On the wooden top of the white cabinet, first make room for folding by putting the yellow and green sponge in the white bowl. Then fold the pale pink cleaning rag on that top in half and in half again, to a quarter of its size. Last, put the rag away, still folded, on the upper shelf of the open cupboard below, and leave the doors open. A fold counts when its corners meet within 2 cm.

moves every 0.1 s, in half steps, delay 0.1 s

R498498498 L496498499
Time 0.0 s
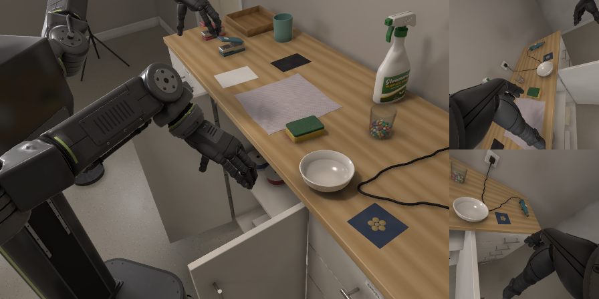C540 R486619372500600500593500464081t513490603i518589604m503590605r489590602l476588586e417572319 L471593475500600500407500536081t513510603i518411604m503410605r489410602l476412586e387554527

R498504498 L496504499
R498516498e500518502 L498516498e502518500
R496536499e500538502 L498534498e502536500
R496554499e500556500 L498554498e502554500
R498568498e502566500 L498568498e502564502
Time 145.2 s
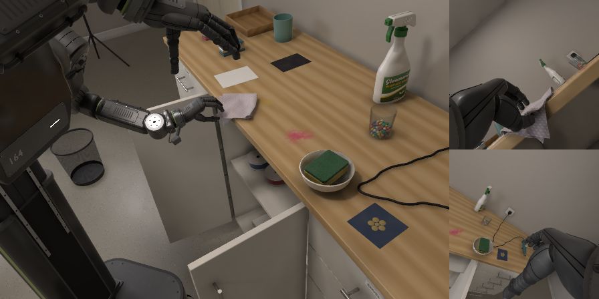C540 R483567383517598501598483508081t513490603i518589604m503590605r489590602l476588586e406543321 L473669493581553526450585483019t513477604i517445605m503445606r489444602l477443592e359641499

hold
L481496493
hold
hold
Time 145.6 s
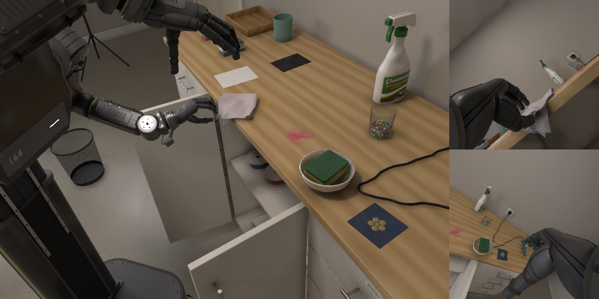C540 R483567383517598501598483508081t513490603i518589604m503590605r489590602l476588586e406543321 L468669492581553526450585484019t513477604i517445605m503445606r489444602l477443592e354639498

hold
hold
L498482502499500508500t500497500i500502500m500503500r500504500l500503500
L503466508496500515500t500495500i500504500m500506500r500506500l500505500
L521454517492500526500t500495500l500505500e503486518
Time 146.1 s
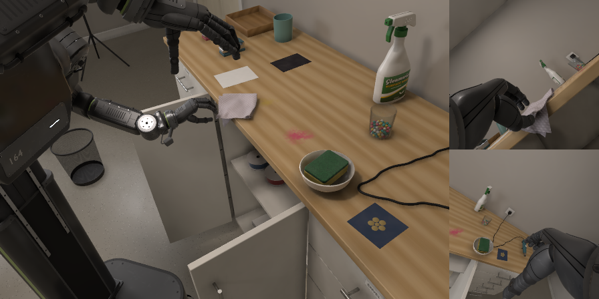C540 R483567383517598501598483508081t513490603i518589604m503590605r489590602l476588586e406543321 L468668492580554526448584483017t513475604i517446605m503446606r489446602l477444592e354639498

L541454527489500532500t500496500i500504500m500504500r500504500l500504500e533478551
L567462535488502537500t500499499i501500500
L582476540488502539500t500494498i500502499m500502499
R498500500 L584488540490502534500t499500500i500499500m500501499
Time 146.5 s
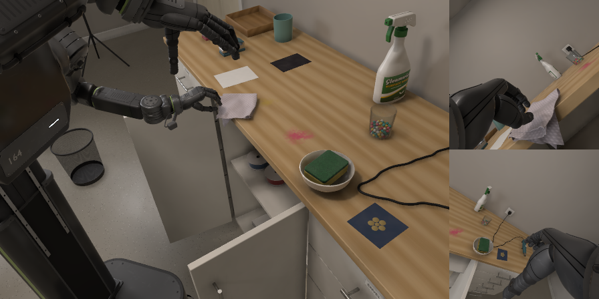C540 R483567383517598502598482508081t513490603i518589604m503590605r489590602l476588586e406543321 L476662497569569522434572479007t513470604i518449605m503451605r489451603l477449592e361635508

L573500536491500530500t500496499i500502499m500501499
L555510527t501494498i500504499m501502499
L538518520
L524524512499500504500i500502500m500501500
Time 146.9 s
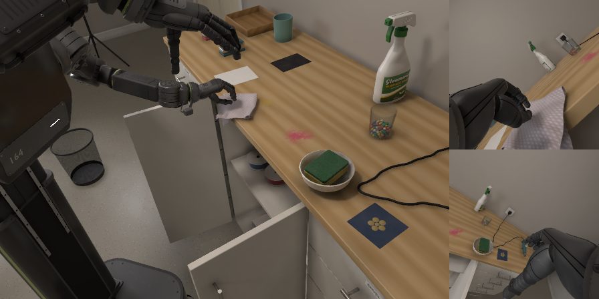C540 R483567383517598501598483508081t513490603i518589604m503590605r489590602l476588586e406543321 L486663502560578519426563476000t513465602i518452604m503453604r489451602l477449592e373630517

L518522509
L511516504t500499500
hold
Lt499507503i500499501m500498501
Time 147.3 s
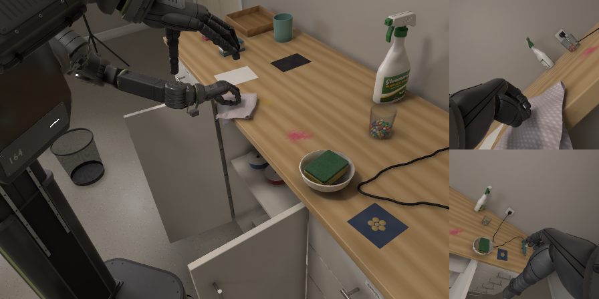C540 R483567383517598501598483508081t513490603i518589604m503590605r489590602l476588586e406543321 L489667503559579519425562476000t513463602i518453604m503453604r489451602l477449592e377631517

L498500500t500504502m500499501
Lt499506502m500498501
Lt500503501m500499500
hold
hold
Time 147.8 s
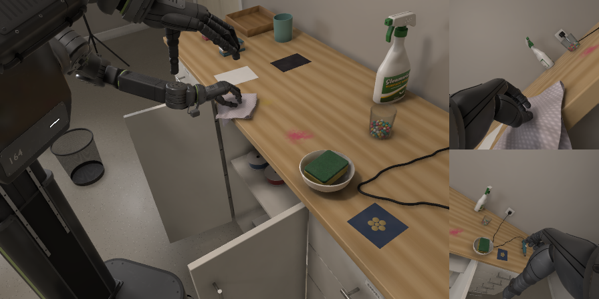C540 R483567383517598501598483508081t513490603i518589604m503590605r489590602l476588586e406543321 L489667503559579519425562476006t513470605i518452605m503451605r489451602l477449592e377631517

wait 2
L498500498
L498502498
hold
L498502498
L498502498
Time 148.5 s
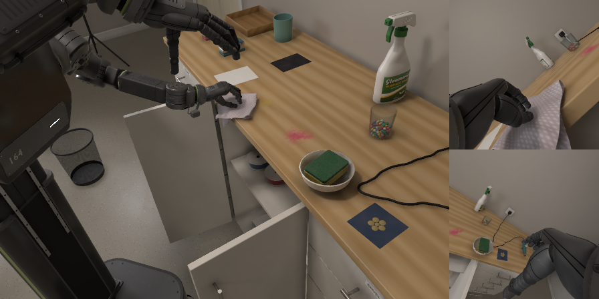C540 R483567383517598501598483508081t513490603i518589604m503590605r489590602l476588586e406543321 L489668503559579519425562476006t513470605i518452605m503451605r489451602l477449592e377631517

L498502498
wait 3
L498500498
hold
L502502502
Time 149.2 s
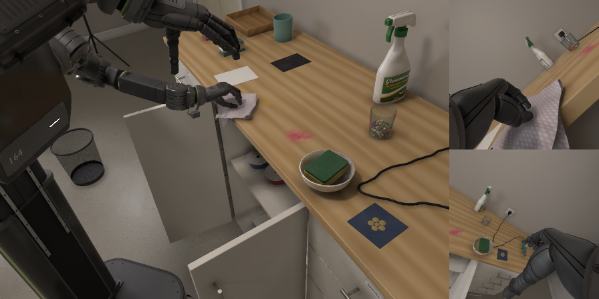C540 R483567383517598501598483508081t513490603i518589604m503590605r489590602l476588586e406543321 L489668503559579519425562476005t513469604i518452605m503451605r489451602l477449592e377631517

L509502505
L517502507t500502500
L524502510
L526500512
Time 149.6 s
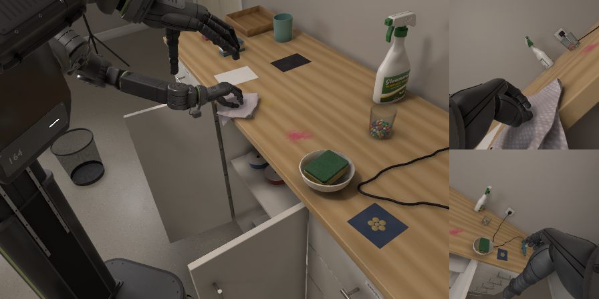C540 R483567383517598501598483508081t513490603i518589604m503590605r489590602l476588586e406543321 L491668504559579519425562476004t513468604i518452605m503451605r489451602l477449592e378632517

L528500511t500504501
L522500510
hold
L507500503t500505502
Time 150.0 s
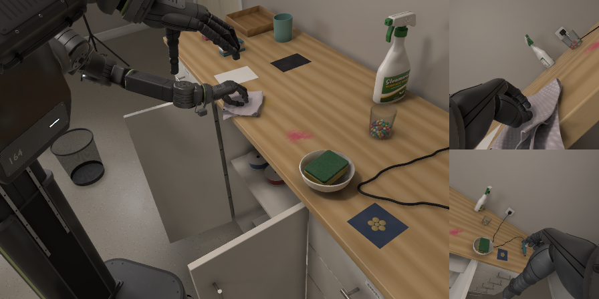C540 R483567383517598501598483508081t513490603i518589604m503590605r489590602l476588586e406543321 L495669506559579519425562476004t513468604i518452605m503451605r489451602l477449592e382631518

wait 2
Lt500506501
hold
L498492500t499506501
L498474498t499506502
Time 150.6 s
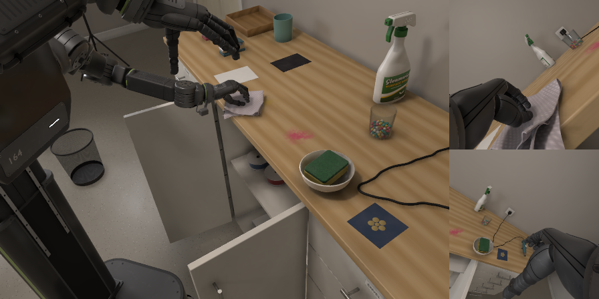C540 R483567383517598501598483508081t513490603i518589604m503590605r489590602l476588586e406543321 L495668506559579519425562476005t513469604i518452605m503451605r489451602l477449592e383631518

L493456495t499513501i500494500m500494500r500494500l500494500
L484440491502500498500t500518500i500488500m500488500r500491499l501491500
L462440478503500491500t501513499i500486500m500486500r500487500l501489500
L435450465505500485500t501506499r500490500l500490500
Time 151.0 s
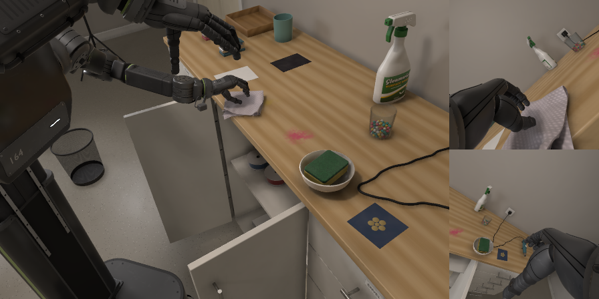C540 R483567383517598501598483508081t513490603i518589604m503590605r489590602l476588586e406543321 L494663505559579519425562476027t512483605i518444605m503444605r489445602l477443592e383628520

L411466453508498476500t500500499r500493500e400534448
L395480445509498472500e377548422
L397500447509498468500t500501500i500497500m500498500r500497500l500497500
L409526453511500468500m500498500
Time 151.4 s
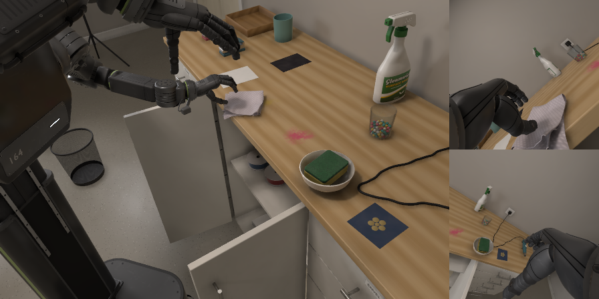C540 R483567383517598501598483508081t513490603i518589604m503590605r489590602l476588586e406543321 L482657499567571522432570478036t513485604i518437605m503436605r489436602l477434592e371631516

L429554464509500470500i500498500
L446578471510502474500
L463584476506502479500
L475574482505502485500
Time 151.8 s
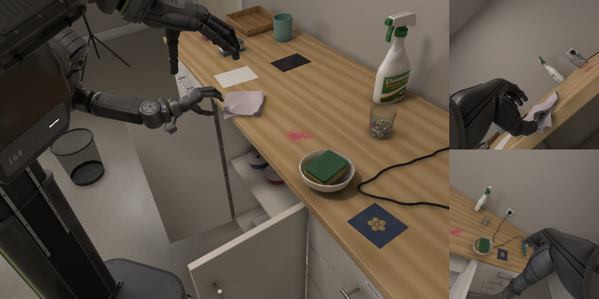C540 R483567383517598502598483508081t513490603i518589604m503590605r489590602l476588586e406543321 L472664494577558526444581482040t513487604i518434605m503435605r489434602l477433592e355639499

L483554487504502489500
L490530492
hold
hold
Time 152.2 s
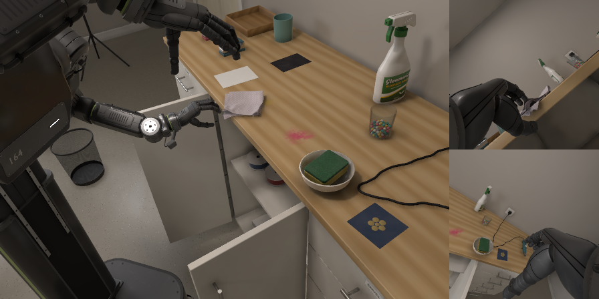C540 R483567383517598501598483508081t513490603i518589604m503590605r489590602l476588586e406543321 L470672492580553526449585484040t513487604i518434605m503434605r489434602l477433592e355642495

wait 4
L498500500
L498500502
hold
hold
hold
L500496498t500503500i500497500m500497500r500497500l500497500
L499492496t500508500i500492500m500492500r500491500l500492499
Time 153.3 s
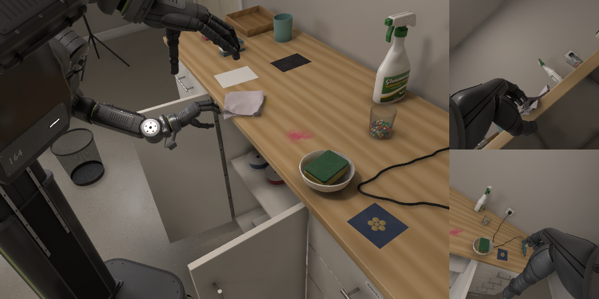C540 R483567383517598501598483508081t513490603i518589604m503590605r489590602l476588586e406543321 L470673493580553526449585484040t513487604i518434605m503434605r489434602l477432592e355642495

Lt500513500i500488500m500487500r500487500l500489498
L500494498i500490500l500491498
L502492498t500506500
L503490495498500498500
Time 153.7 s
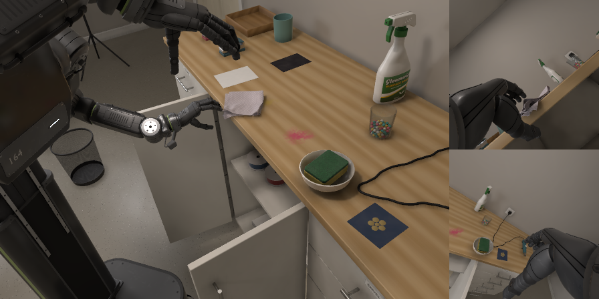C540 R483567383517598501598483508081t513490603i518589604m503590605r489590602l476588586e406543321 L470672492580553526449585484062t513498605i518423605m503423605r489422602l477421590e355642495

L503488495
L503486495
L505486495
L507486495
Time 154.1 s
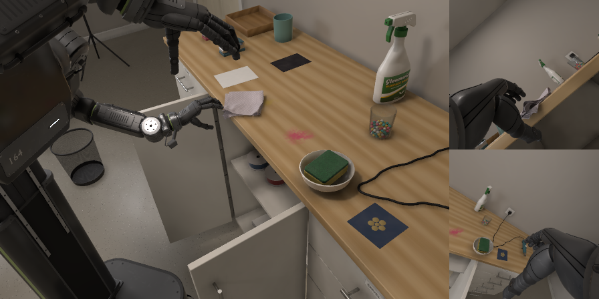C540 R483567383517598501598483508081t513490603i518589604m503590605r489590602l476588586e406543321 L471671492581553526450585483066t512500605i518422605m503421605r489421602l477420590e355642494

L518488497e515506504
L529490501e523512504
L539492505
L546496510
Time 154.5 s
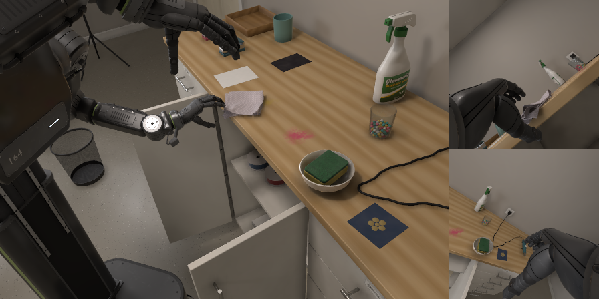C540 R483567383517598501598483508081t513490603i518589604m503590605r489590602l476588586e406543321 L473669491581553526450585483066t512500605i518421605m503421605r489421602l477420590e357643494

L544496511
L541494513
L535490512
L528486511
